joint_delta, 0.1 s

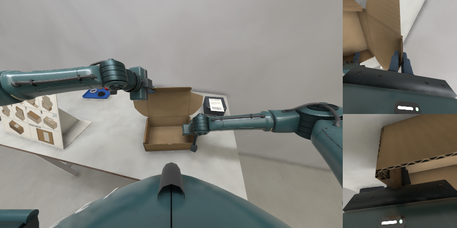R joints 76 34 -105 108 41 -68 87, 477 -104 22, 47 2 -88, -4 100 1, 9. L joints 95 44 -93 116 52 -59 -11, 539 87 252, 69 -30 -65, 69 3 72, 9. Torso joints 399. Base. Head 0 45. Camera 109 0 529, 71 0 -71, 0 -100 0

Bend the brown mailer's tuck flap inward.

R495505497509473499513514 L514525510502561495468526 T499 B500500500
